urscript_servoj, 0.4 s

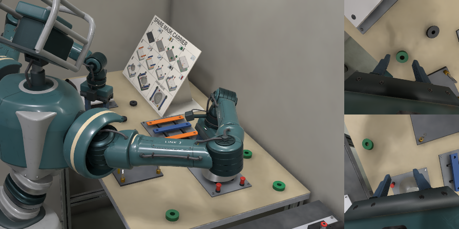R joints 108 65 -106 105 -68 93 -113, 389 -298 108, -24 14 -96, 46 89 2, 60. L joints 113 45 -120 117 -81 71 -96, 398 184 55, 0 0 -100, 30 -95 0, 60. Torso joints 352. Base. Camera -671 -1014 1002, 68 54 -50, 65 -76 6
servoj([1.8792, 1.1324, -1.8566, 1.8403, -1.1876, 1.6272, -1.9802]) # right
rq_move(115) # right
servoj([1.9731, 0.7889, -2.1011, 2.0489, -1.4208, 1.2380, -1.6773]) # left
rq_move(115) # left
set_torso([0.352])
set_base([0.000, 0.000, 0.0000])

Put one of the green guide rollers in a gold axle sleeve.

servoj([1.8538, 1.1032, -1.8424, 1.4655, -1.2790, 1.6201, -1.9631]) # right
servoj([1.9735, 0.7867, -2.1012, 2.0499, -1.4221, 1.2378, -1.6739]) # left
